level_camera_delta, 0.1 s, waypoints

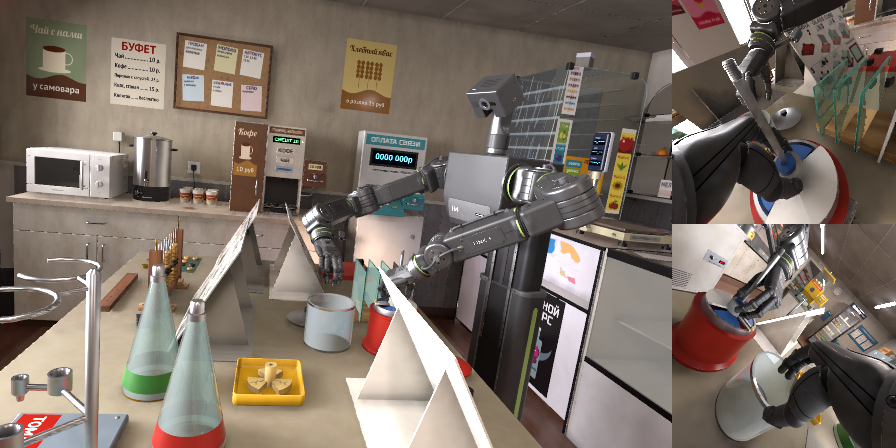R 27 357 1178, 5 97 -26, 39 -26 -89, 44, tips 12 11 105, 20 68 106, 5 68 105, -8 34 55, -18 33 50. L 198 368 1127, 10 93 36, 96 1 -29, 31, tips 12 -16 104, 20 -58 106, 6 -60 106, -8 -36 47, -19 -35 43. Base. Camera 508, 2 17 99, 99 -11 0

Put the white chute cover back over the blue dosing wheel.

R500500500500500500499t500500500i500499500m500500500l500500500 L500500500500500499485t500496500i500502500m500502500r500500500l501501501 B500500500
